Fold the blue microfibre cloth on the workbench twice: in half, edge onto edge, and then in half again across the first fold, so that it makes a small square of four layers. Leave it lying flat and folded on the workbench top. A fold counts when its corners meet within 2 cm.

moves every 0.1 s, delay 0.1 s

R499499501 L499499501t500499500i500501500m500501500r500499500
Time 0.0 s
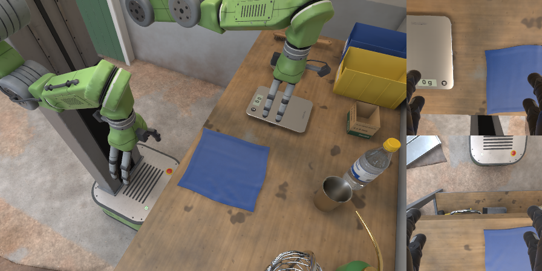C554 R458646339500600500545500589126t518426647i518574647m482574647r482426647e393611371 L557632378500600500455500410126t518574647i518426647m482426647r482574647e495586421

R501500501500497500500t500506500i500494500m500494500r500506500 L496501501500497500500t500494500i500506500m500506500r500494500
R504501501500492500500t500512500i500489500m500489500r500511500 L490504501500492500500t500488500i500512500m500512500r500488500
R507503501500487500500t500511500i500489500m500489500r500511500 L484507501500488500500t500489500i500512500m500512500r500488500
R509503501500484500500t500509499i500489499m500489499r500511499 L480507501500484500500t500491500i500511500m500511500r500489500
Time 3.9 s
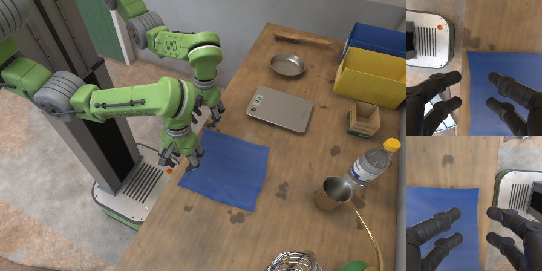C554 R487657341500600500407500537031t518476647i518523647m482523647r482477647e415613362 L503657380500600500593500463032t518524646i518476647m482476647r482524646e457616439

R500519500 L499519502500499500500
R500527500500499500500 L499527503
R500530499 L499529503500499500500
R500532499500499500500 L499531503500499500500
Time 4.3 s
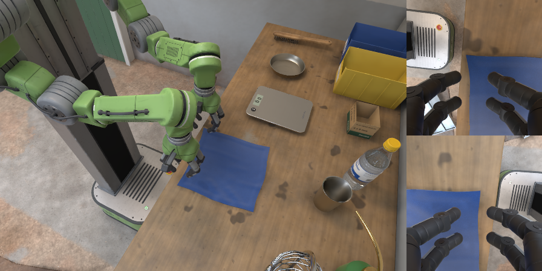C554 R488667340500600500407500536031t518476647i518523647m482523647r482477647e415619362 L503668381500600500593500464032t518524646i518476647m482476647r482524646e456622440

R499531500500499499500 L499531502
R499524501 L499525501
R499517501 L499517501
R499511501 L498511501
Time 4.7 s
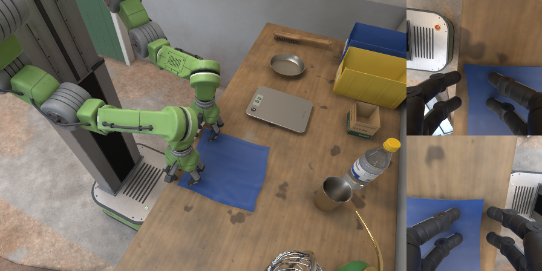C554 R488678340500600500406500535031t518476647i518523647m482523647r482477647e414623363 L503678381499600500593501464032t518524646i518476647m482476647r482524646e456627441

R499507501 L499507501
R498505501r500499500 L499505501500499500500
hold
Lt500501501r500501501
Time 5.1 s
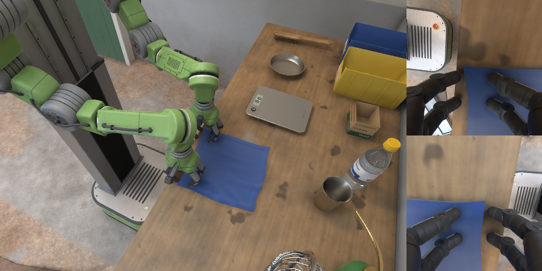C554 R488679340502600500407502535030t518477646i518523647m482523647r482477646e414624363 L503679381501600499594499465031t518523646i518476647m482476647r482523646e455627441

Rt500499501
Rt500501501i500497500m500497500r500501501 Lt500499501i500503500m500503500r500499501
R498503501t500505499i500491497m500491497r500507498 L498503502t500495499i500510498m500510498r500493499
Rt500516494i500475490m500475490r500524491 Lt500483494i500527489m500527489r500476491
R498503501t500528487i500462479m500462479r500538480 Lt500471486i500540478m500540478r500461479
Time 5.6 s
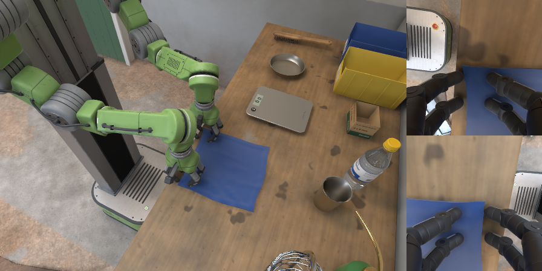C554 R488679340501600500406501535016t518482645i518514644m482514644r482484644e414624363 L503679381501600500594499465015t518517645i518486644m482486644r482516644e455627441

Rt500529485i500462476m500462476r500539476 L498502501t500471484i500539475m500539475r500461475
Rt500524488i500469481m500468480r500532480 Lt500476487i500531480m500532479r500467479
R498500501r500532480 Lr500468480
Rt500523487i500469480m500468480 Lt500476487
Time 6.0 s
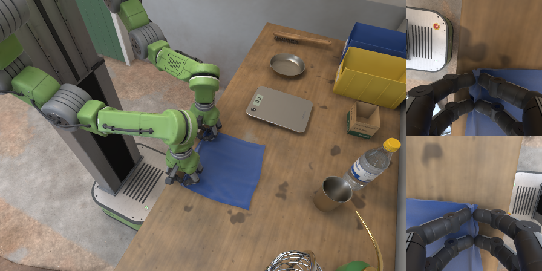C554 R488680340501600500406501535000t518490643i518506642m482506642r482492642e414624363 L503680381500600500594500465000t518510643i518494641m482493642r482508642e455627441

Rt500525486i500468478m500467478r500534478 Li500531479m500532478r500467478
Ri500467477m500467477r500534477 Lt500475486i500532479m500533478
L499501501r500467478
Rt500526485m500466476r500535476 Lm500533477
Lt500474485i500533478m500534477r500466477
Li500533477m500534476
hold
R499500501i500466476 L499500501r500465476
R499495501 L499495501i500534477
R499488500 L500488501
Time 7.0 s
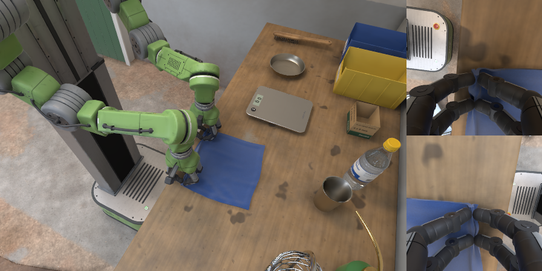C554 R488679340501600500406501535000t518490644i518506642m482506643r482492643e414624363 L503679381500600500594500465000t518510644i518494642m482494643r482508643e455627441

R501478499t500526484 L502478500t500474484
R502471499m500465475r500535475 L502472500m500535475
R503470500 L502470500i500534476
R502474500 L502474500
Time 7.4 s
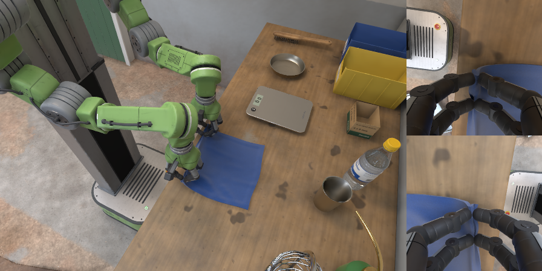C554 R489670340501600500407501536000t518490644i518506642m482506643r482492643e416620362 L504670381500600500594500465000t518510644i518494642m482494643r482507643e457623440

R501484500 L502484499
R500494500 L500494500t500473484r500465475
hold
hold
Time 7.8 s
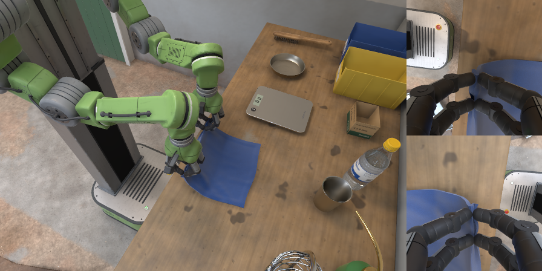C554 R489664339500600500407500535000t518490644i518506642m482506643r482492643e417618362 L505665381500600500594500465000t518510644i518494642m482494643r482507643e457621439

hold
hold
L499499501
Rm500469477r500533477
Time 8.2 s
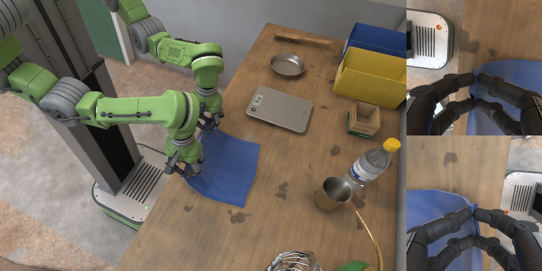C554 R489664339500600500407500535000t518490644i518506642m482503642r482495642e417618362 L505664381500600500594500465000t518510644i518494642m482494643r482507643e457620439

hold
hold
Ri500465476m500468476
Rr500534476
Rt500527484
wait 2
Ri500465475
hold
Rm500467476
hold
R500499500 L500499501
R508495500 L508495500
R518490498 L519491499
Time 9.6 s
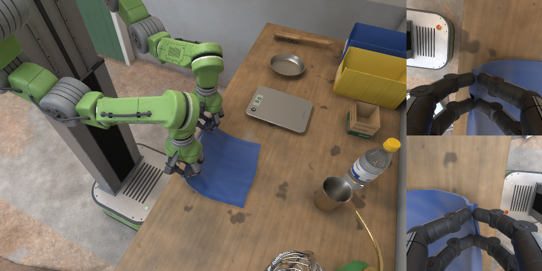C554 R490664339500600500407500535000t518490644i518506643m482504642r482494643e418617361 L505664381500600500594500465000t518510644i518494642m482494643r482507643e458620438

R530488494 L530489494
R538490489 L538490489
R542496486 L541497487
R541505485 L541505486
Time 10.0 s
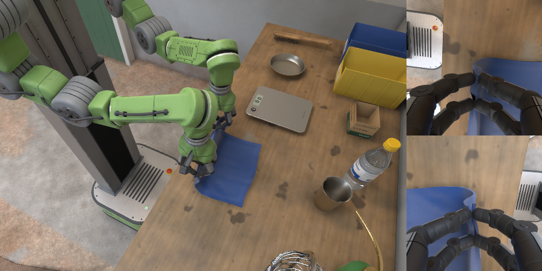C554 R503660336500600500406500535000t518490644i518506643m482504642r482494643e433613357 L518660377499600500594501465000t518510644i518494642m482494643r482507643e469616430

R538515487 L537515487i500535476
R533521489 L533521489
R526523491 L525524492m500532476
R518521494 L518522494
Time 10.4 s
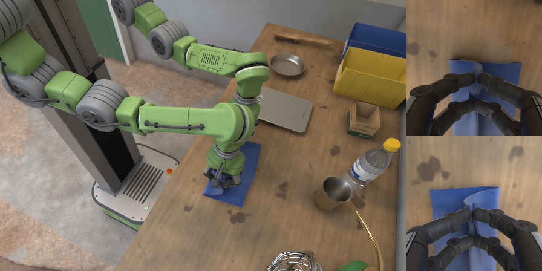C554 R518668330499600501406499535000t518490644i518506643m482504642r482494643e446613353 L534668372499600501594502465000t518510644i518494643m482496642r482505642e479615423

R511518496 L511518497
R507513498 L507513498
R503507499 L503507499i500535475
L500502500
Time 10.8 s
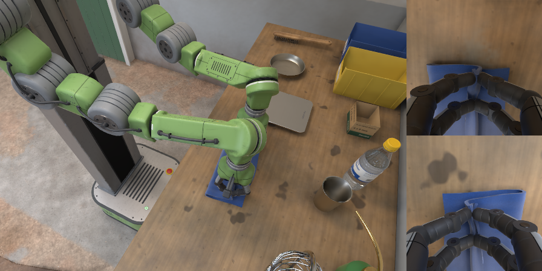C554 R524674328500600500406500535000t518490644i518506643m482504642r482494643e450614351 L539675370499600501594501465000t518510644i518494643m482496642r482505642e482616421

hold
hold
hold
hold
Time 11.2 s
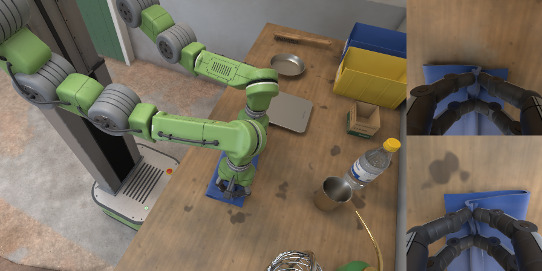C554 R524675328500600500407500535000t518490644i518506643m482504642r482494643e449614352 L539675370500600500594500465000t518510644i518494643m482496642r482505642e482616421

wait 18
Rt500523487i500470481m500472482r500529482 Lt500477487i500530481m500527482r500472482
Rt500518491i500478487m500480488r500522488 Lt500482492i500522488m500520489r500479489
Rt500515492i500480489m500483490r500519490 Lt500484492i500520489m500518490r500481490
Rt500507497i500491496m500493497r500508496 Lt500492496i500509496m500507496r500492496
R499498500t500497500i500506501m500508502r500494501 L500498501t500504501i500495502m500492502r500506502
R500495500t500488502i500517503m500519504r500483503 L501495500t500513501i500484503m500482503r500517503
R502492500t500492502i500513503m500513503r500489503 L502492500t500508501i500487503m500488503r500512503
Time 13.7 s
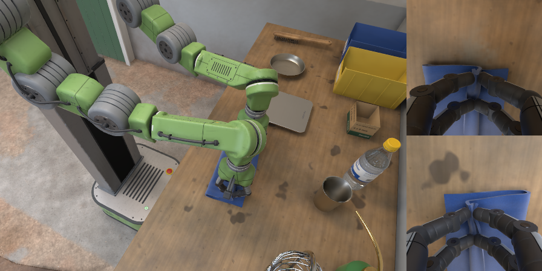C554 R524674328500600500406500535004t518488645i518508644m482507644r482492644e449614351 L539675370500600500594500465004t518512645i518492644m482493644r482508644e482616421

R503488500t500489501i500515502m500514502r500487502 L502488499t500511501i500485502m500486502r500513502
R503486499500503500500t500497501i500505501m500505501r500495501 L502483499t500503501i500495501m500495501r500505501
R502487499501510501500t500493500i500508500m500509500r500491500 L502477499t500507500i500493500m500491500r500508500
R501490500501516501500t500497500i500503500m500504500r500496500 L501473500t500503500i500496500m500495500r500505500
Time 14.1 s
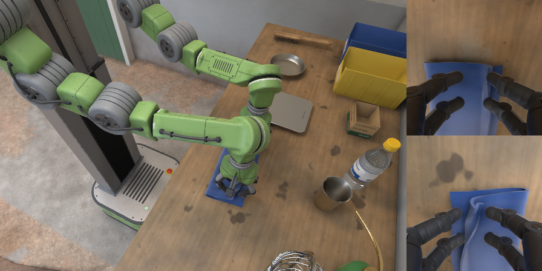C554 R525670327500600500408500539030t518477647i518523647m482522647r482478646e451611351 L540669369500600500594500465030t518523647i518477647m482478646r482522646e483613420

R501491501501518501500t500494500i500506500m500507500r500493500 L500472501t500507500i500493500m500492500r500508500
R500491501502519501500t500497500i500503500m500503500r500497500 L498472505500500499500t500503500i500496500m500496500r500504500
R500491500502519501500t500496500i500504500m500504500r500496500 L497474509499500498500t500505500i500495500m500495500r500506500
R499491500502518501500t500497500i500503500m500503500r500497500 L495476513499500498500i500496500m500496500
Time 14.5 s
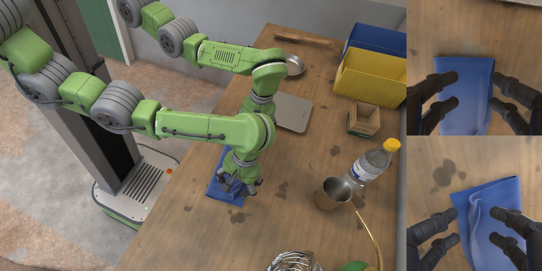C554 R526666328499600503421497562041t518472647i518528647m482528647r482472647e453610350 L541658370501600499594499465042t518529647i518471647m482471646r482529647e482609421

R498492500501518500500 L493479517499500498500t500504500i500496500m500496500r500504500
R497493500501518500500 L491482520t500504500i500496500m500496500r500504500
R496495500502518501500 L490485523500500499500
R497495500502518501500 L490488524500500498500t500503500i500497500m500497500r500503500
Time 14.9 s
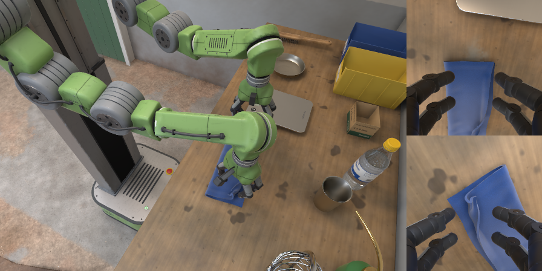C554 R525663327500600505440496580045t518469647i518531647m482531647r482469647e453610349 L538649377504600498594495465051t518534647i518467647m482467646r482533646e478609427

R497497500502519501500 L489490524500500498500
R496497500501519501500e501502498 L489492525500500499500t500502500i500497500m500498500r500502500e485498517
R495497500501518501500 L489494526500500499500i500498500m500498500e485498517
R495497500502518501500 L488495526500500499500t500502500i500498500m500498500r500502500
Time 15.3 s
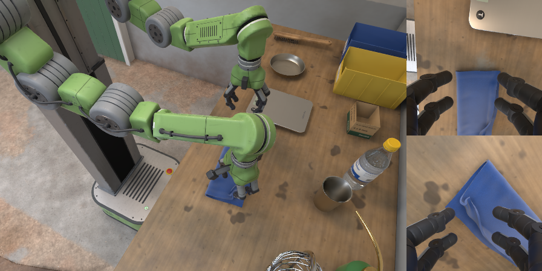C554 R524662327500600508464493593045t518469647i518531647m482531647r482469647e452611348 L534645387507600496593492465056t518536646i518464647m482464646r482536646e471609435

R494498499502518500500 L488496526500500499500
R494497499502518500500 L488496525500500499500t500502500i500498500m500498500r500502500
R494497499502518501500 L489497525500500499500r500502500
R495498499502519501500 L489497526500500499500t500502500i500498500m500498500r500502500
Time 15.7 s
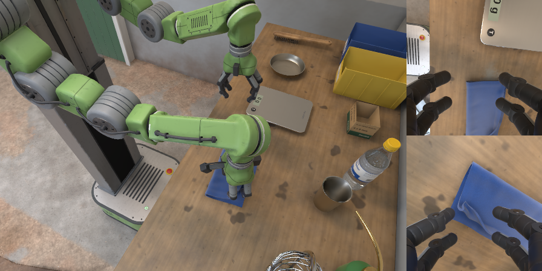C554 R522661327502599510490490599045t518469647i518531647m482531647r482469647e450613348 L530644398509599495593490465059t518538646i518463647m482463646r482537646e464610442

R494498500501519501500 L488498526500500499500i500498500r500502500e485506513
R494498500501518501500e496503500 L488498526t500502500i500498500m500498500r500502500e486510512
R493498500502518501500e495501499 L488498526500500499500e485507512
R494498499502517501500 L489498524t500502500i500498500m500498500r500502500
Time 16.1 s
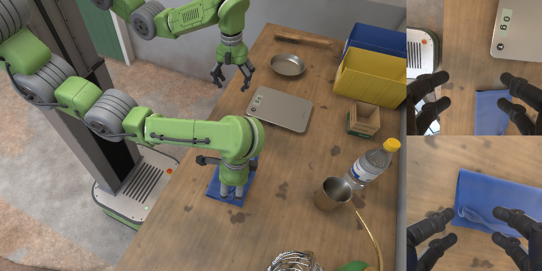C554 R520661327503599512517488598045t518469647i518531647m482531647r482469647e447614348 L526643409511599494593487465063t518540646i518461647m482461646r482539646e457613448

R494499499501515501500 L490499521500500500500t500501500
R496499499501511500500e499501500 L493499516500500500500e492505506
Re498500499 L496500508
L498500502500500500500
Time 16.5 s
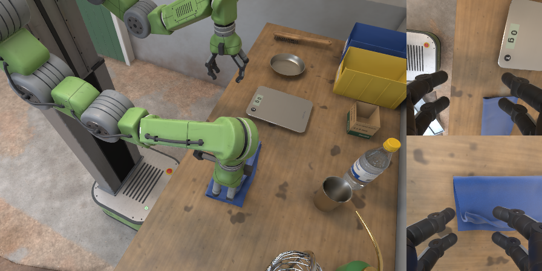C554 R519661326505599513536486592045t518469647i518531647m482531647r482469647e446615348 L522642416512599494593486465065t518541646i518459647m482460646r482541646e453614451

hold
L499500500
R498500503499500501500t500502500i500497500m500498500r500502500
R497503509498500503500t500509498i500488497m500488497r500512497
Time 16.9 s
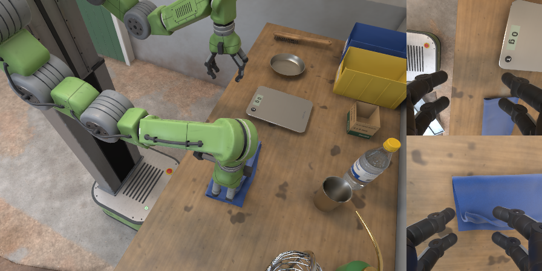C554 R519661326505599513536486592045t518469647i518531647m482531647r482469647e446615348 L523642416512599494593486465066t518541646i518459647m482460646r482541646e453614451

R496507515497500506500t500505500i500496500m500495500r500504500
R496511520495500509500t500505500i500496500m500496500r500504500
R498515522495499509500t500503500i500498501m500498501r500502501
R499519520496499508500t500504500
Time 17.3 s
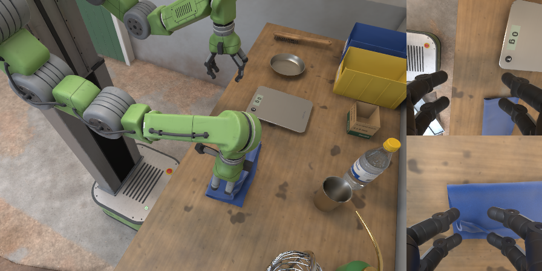C554 R518664333495600508537494593033t518476646i518524646m482524646r482475646e448615352 L522642416512599494593486465066t518541646i518459647m482460646r482541646e453614451

R500520515497500505500t500503499i500495499m500495499r500504499
R501520511t500512496i500482494m500482494r500517494
R503516507t500501500i500498500m500498500r500501500
R504512502500500500500t500508498i500488497m500489497r500512497
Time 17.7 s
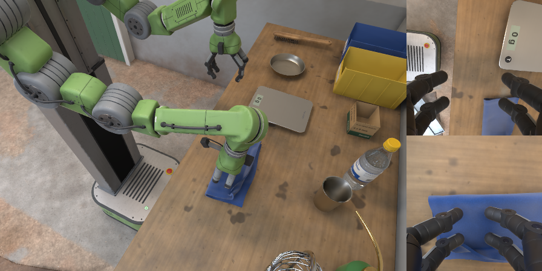C554 R518673338489599504536500593014t518484644i518514644m482514644r482485644e451617355 L523642417512599494593486465066t518541646i518459647m482460646r482541646e453614451

R506507497t500494502i500509503m500509503r500493503
R509503492t500495502
R511500488t500494502r500492503
R511499487
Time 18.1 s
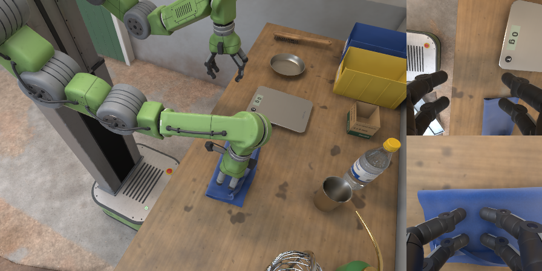C554 R522676336488599504537500593022t518480646i518519646m482519646r482482646e455615353 L522642417512599494593486465066t518541646i518459647m482460646r482541646e453614451

R510499486
R509499486
R508498487
R508497488
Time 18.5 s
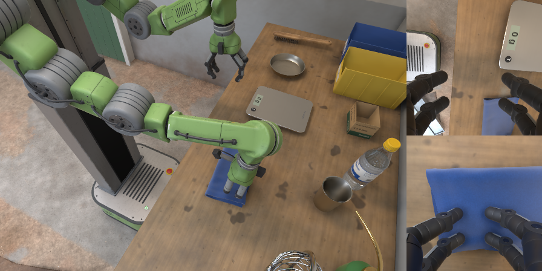C554 R526676331488599505537500593026t518479646i518521646m482521646r482480647e460611349 L523642416512599494593486465066t518541646i518459647m482460646r482541646e453614451

R506494490t500497500i500503500m500503500r500497500
R503489493
R498484494500500498500t500495500i500505500m500505500r500495500
R493479494501500497500t500495500i500505500m500505500r500494500
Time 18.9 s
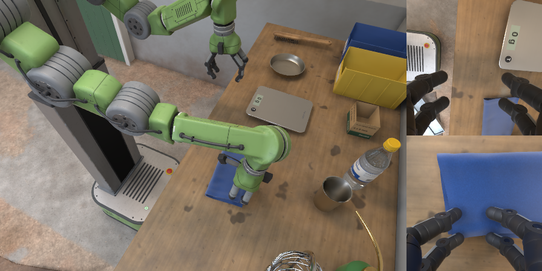C554 R529673327489599504536500593030t518477646i518523646m482523646r482477647e461609347 L523642416512599494593486465066t518541646i518459647m482460646r482541646e452614451

R486478495503500495500i500505500
R480480496504500493500t500495500i500506500m500506500r500494500
R477486498505500492500i500504500m500504500
R478491500505501492500
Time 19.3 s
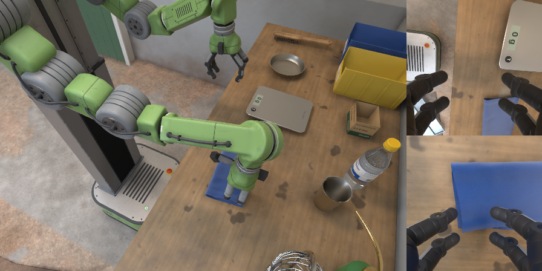C554 R523665325498600508536493593042t518471646i518529646m482529646r482471647e451613347 L522642417512599494593486465066t518541646i518459647m482460646r482541646e453614451

R483495501504501494500
R491498501502500497500
hold
hold
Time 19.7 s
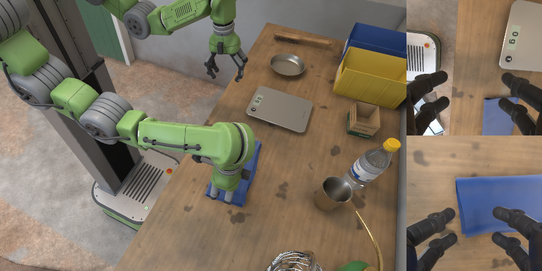C554 R518663325506599513536486592045t518469646i518531646m482531646r482469647e445617347 L522642416512599494593486465066t518541646i518459647m482460646r482541646e453614451

hold
R499516500
R500531500500499500500
R500535501
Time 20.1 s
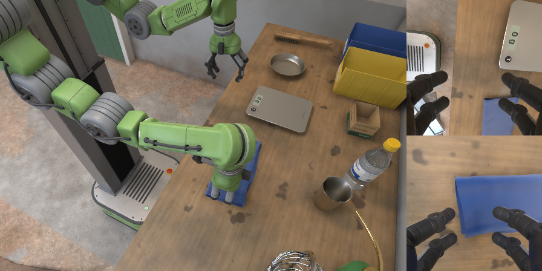C554 R518668325505599513536486592045t518469646i518531646m482531646r482469647e445619347 L522642416512599494593486465066t518541646i518459647m482460646r482541646e453614451

R500528500
R499521500
R499513500
R499506501
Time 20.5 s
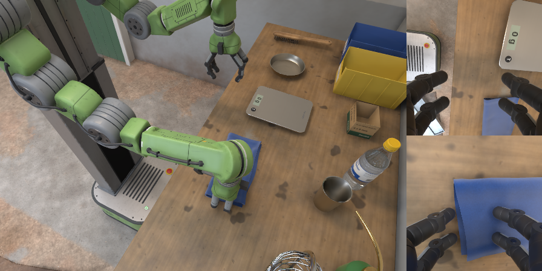C554 R519678325505599513535486593045t518469646i518531646m482531646r482469646e445622348 L523642416512599494593486465066t518541646i518459647m482460646r482541646e453614451

hold
hold
hold
Ri500499500m500499500r500501500
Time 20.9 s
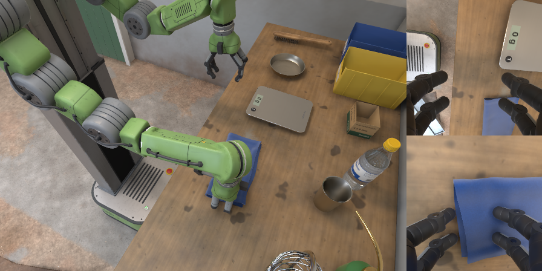C554 R519679325505599512535487593045t518470646i518531646m482531646r482470646e445622348 L522642417512599494593486465066t518541646i518459647m482460646r482541646e453614451

Rt500511498i500483496m500483496r500516496
Rt500522493i500468489m500468489r500531489
Rt500529489i500461482m500461482r500539482
Rt500519493i500476490m500476490r500524490
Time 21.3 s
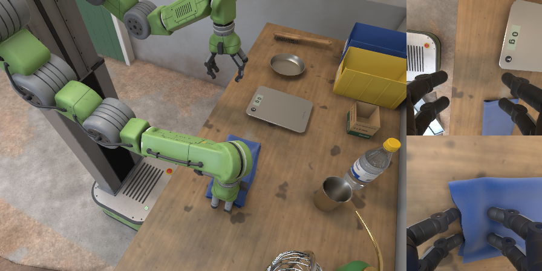C554 R519679325505599512535487593011t518484642i518511641m482512641r482489641e445622348 L522642416512599494593486465066t518541646i518459647m482460646r482541646e453614451

Rt500506499i500493499m500490498r500510498
Rt500502501i500498502m500496501r500504501
Rt500500502i500501503m500498502r500502502
Rt500500501i500502502m500499501r500501501
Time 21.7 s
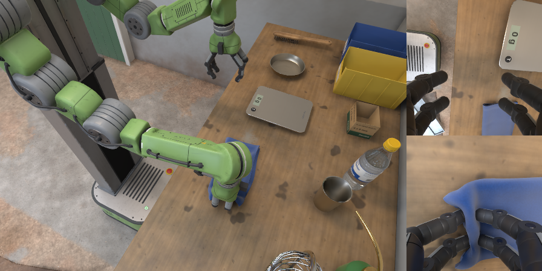C554 R519679325505599513535486593006t518486643i518509642m482511643r482489642e445622348 L522642417512599494593486465066t518541646i518459647m482460646r482541646e453614451

Rt500496502i500507503m500505502r500495502
Rt500491502i500513503m500511502r500488503
Rt500489502i500515503m500513502r500487503
Rt500491502i500514503m500513502r500489502
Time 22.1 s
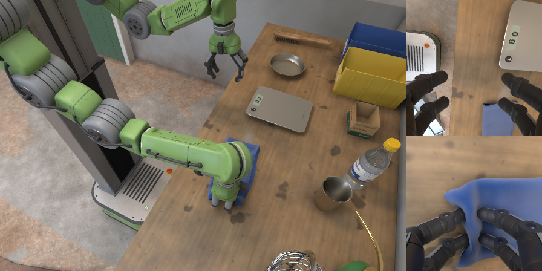C554 R519679325505599513535486593018t518482645i518516645m482516645r482482645e445622348 L522642416512599494593486465066t518541646i518459647m482460646r482541646e453614451

Rt500492502i500511502m500511502
Rt500493502i500508502m500508502r500494501
Rt500493501i500506501r500495501
Rt500498501i500500499m500500499r500499501
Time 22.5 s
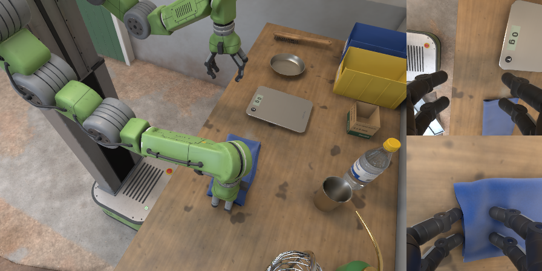C554 R519679325505599513535486593035t518477646i518528647m482528647r482476646e445622348 L522642417512599494593486465066t518541646i518459647m482460646r482541646e453614451

Rt500510497i500483495m500483495r500515496
Rt500522492i500466486m500466486r500531487
Rt500531485i500456477m500456477r500542476
Rt500521490i500470485m500470485r500529484
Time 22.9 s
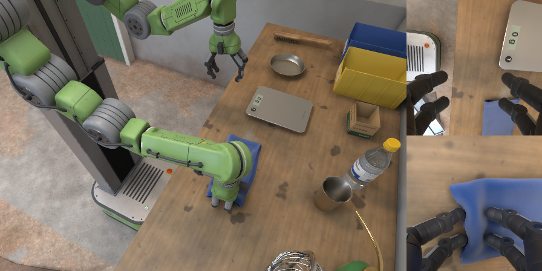C554 R519680325505599513535486593004t518489642i518510641m482512641r482491642e445622348 L522642416512599494593486465066t518541646i518459647m482460646r482541646e453614451

Rt500514494i500480491m500478490r500522489
Rt500509497i500487495m500485495r500515494
Rt500494503i500505504m500504503r500496503
Rt500504499i500491498m500490498r500510497
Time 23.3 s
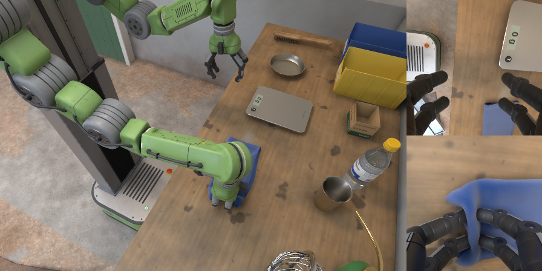C554 R519679325505599513535486593003t518489643i518509642m482511642r482491643e445622348 L522642417512599494593486465066t518541646i518459647m482460646r482541646e453614451

Rt500515494i500478490m500477490r500523489
Rt500526485i500466477m500464477r500536476
Rt500526485i500466477m500463476r500537475
Rt500526484i500465476m500463475
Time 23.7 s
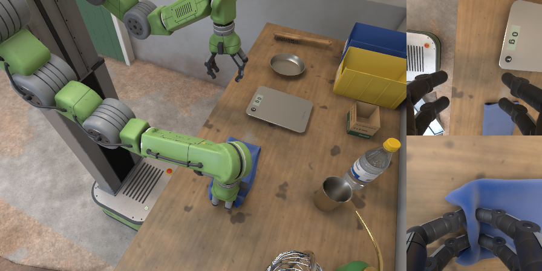C554 R519679325505599513535486593001t518490644i518507643m482510643r482492643e445622348 L522642417512599494593486465066t518541646i518459647m482460646r482541646e453614451

Rr500537475
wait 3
Rr500537474
hold
hold
R499497501
R500491502
R501484504499500500500
R501479506498500501500
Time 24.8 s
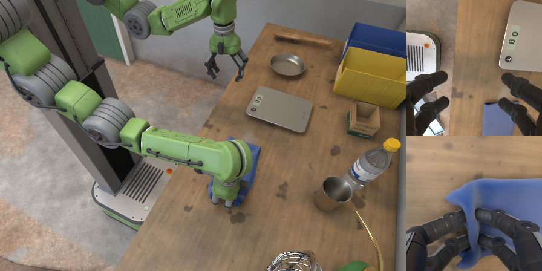C554 R519676326505599512535487593001t518490644i518507643m482510643r482492643e445622348 L523642416512599494593486465066t518541646i518459647m482460646r482541646e453614451

R502477509497500501500
R502479509496500501500
R501487506
R500495503
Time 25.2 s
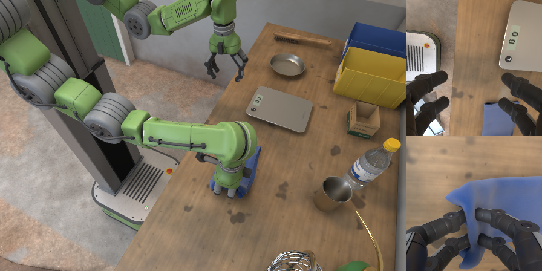C554 R520668329504600508536491593001t518490644i518507643m482510643r482492643e446619350 L522642417512599494593486465066t518541646i518459647m482460646r482541646e453614451

hold
hold
hold
R499499500
